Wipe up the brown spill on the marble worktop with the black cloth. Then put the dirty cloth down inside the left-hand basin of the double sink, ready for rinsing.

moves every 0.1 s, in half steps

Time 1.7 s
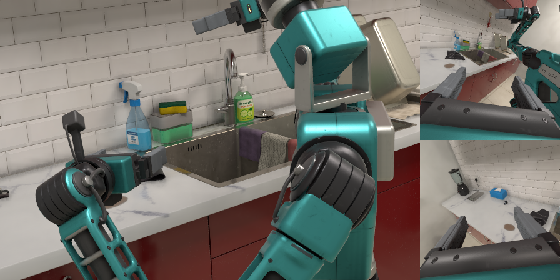C517 R491540608405529515517504598094e560577648 L464579509529507595595491471094e488635438

hold
R495506506500502497500
R489514517497504495500
R478528533495508488500
R466544550493514481500
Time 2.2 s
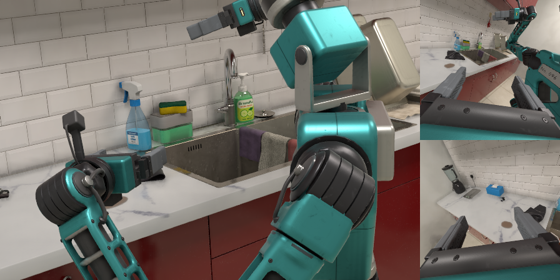C517 R489543611408534518520505598094e557579648 L464579509529507595595491471094e488635438

R460556561489518475500
R456560565488518474500
R455564567488520474500
R457566568488520474500e515500497
R458566566487520471500e532478503
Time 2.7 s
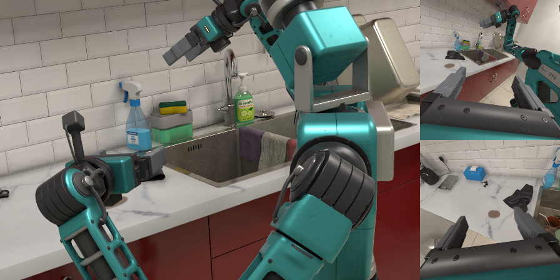C517 R477560629423557527539509592094e553585648 L464579509529507595595491472094e488635438

R459566565487520471500e547444497
R459566565489520475500e556416492
R459566565489518478500e543406486
R458566564491514482500
R456568562494510485500
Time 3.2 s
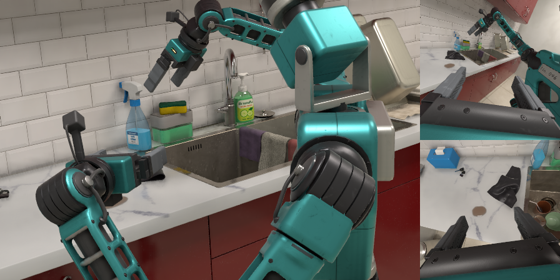C517 R466579647443576531555507583094e562565646 L465579509529507595595491472094e488635438

R456568562495510488500
R455566561493510489500
R456568560493508489500
R456570560496508489500
R457570558496508489500
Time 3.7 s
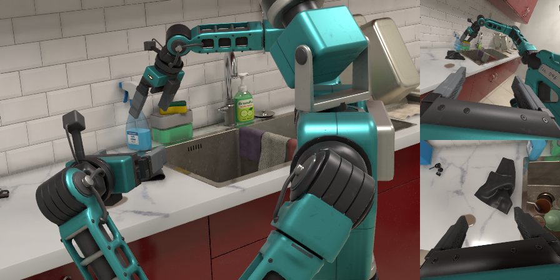C517 R454598664457585531563504578094e551554644 L465579509529507595595491472094e488634438

R458572556495508491500
R458572556495508491500
R458568554495508491500
R463558545496508492500
R472542531497504495500
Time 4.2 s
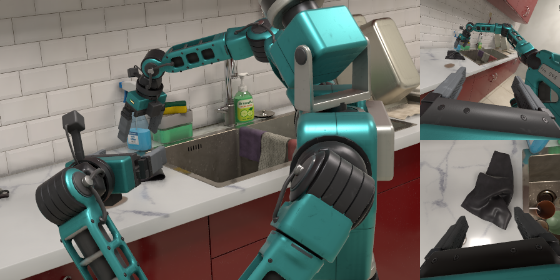C517 R443619679470591529570500572094e530554640 L464579509529507595595491472094e488634438

R483524517498502499500
R491508505
hold
hold
R497502503
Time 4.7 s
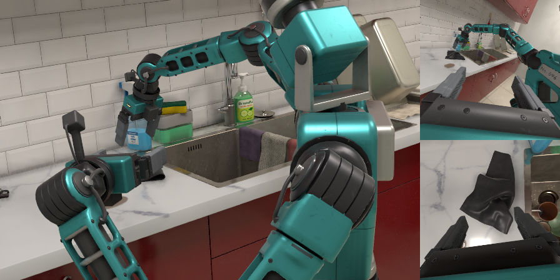C517 R441621681470591529570500571094e525556639 L464579509529507595595491472094e488634437

R491520511502500501500
R482542519503500503500
R473564530505500504500
R468574536506500505500
R474560528e457538486
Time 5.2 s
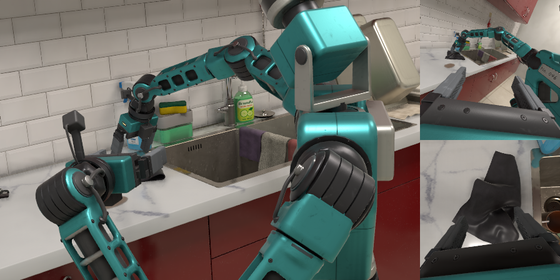C517 R435636688468589532570500571094e517563638 L464579509529507595595491472094e488634438

R484542513e455510476
R490524510502500504500e450486464
R492510509e460484467
R496498507503502503500e478490482
hold
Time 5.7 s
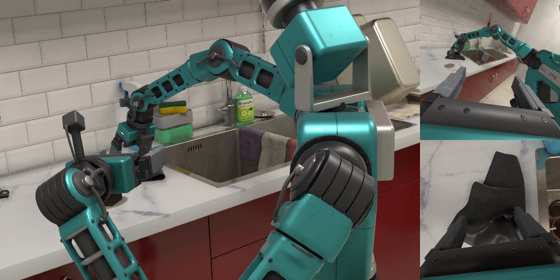C517 R433640690466588534570500571094e506563631 L465579509529507595595491471094e488634438

R500500500
hold
hold
hold
R500502500
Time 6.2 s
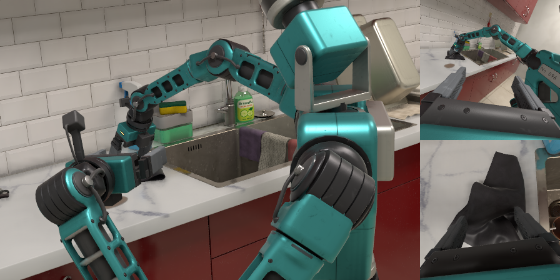C517 R433640690466588534570500571094e506563631 L464579509529507595595491471094e488635438

R500504500500500500460
R500502500500500500460
R500500500500500500460
hold
R500500500500500500460
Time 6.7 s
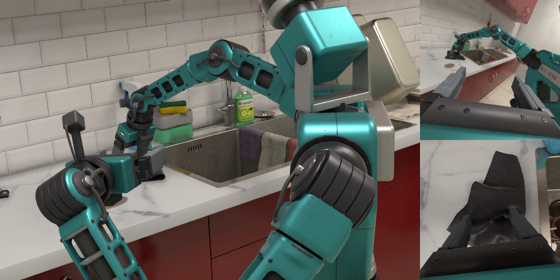C517 R433640690466588534570500571072e506563631 L464579509529507595595491471094e488635438

R500500500500500500460
R500498500500500500490
R500498500500500500490
R500500500500500500490
R500502500500500500490
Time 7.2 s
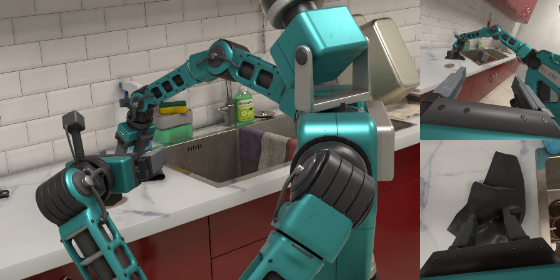C517 R433640690466588534570500571048e506563631 L464579509529507595595491471094e488635438

R500500500500500500490
R500500500500500500490
R500500500500500500490
R500500500500500500490
R500500500500500500490
